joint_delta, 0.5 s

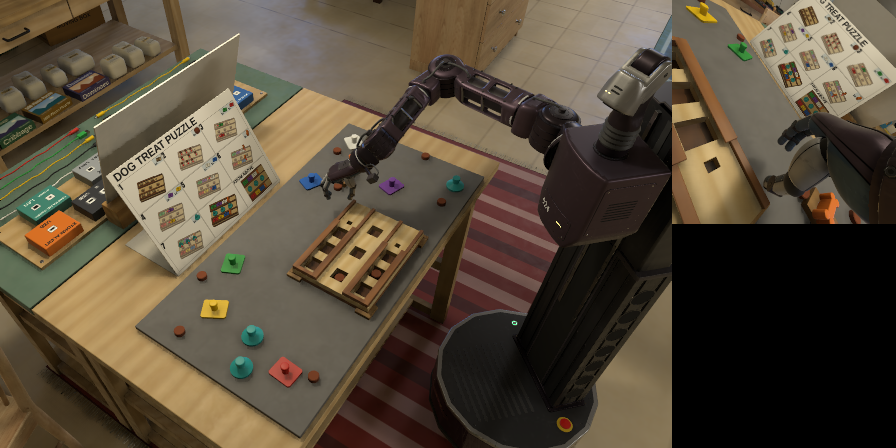R joints 92 62 -108 103 50 -61 77, 531 -290 78, 1 0 -100, 93 -36 1, 42, tips 12 12 104, 20 67 105, 5 67 105, -8 34 55, -18 33 49. Torso joints 631. Base. Camera 759 761 1120, -14 -67 -73, -98 21 0

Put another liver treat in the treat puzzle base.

R483573473444487537513499t500501500i500500500m500500500r500500500l500500500 T499 B500500500
